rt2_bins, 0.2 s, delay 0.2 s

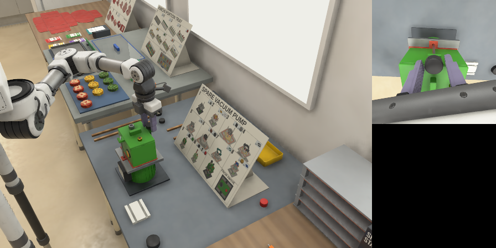R 632 -16 229, 0 0 -100, 28 -96 0, 38. Base. Camera 312 -935 953, 36 71 -60, 88 -48 -3

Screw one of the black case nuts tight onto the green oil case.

0 128 128 128 128 128 211 167 128 128 128
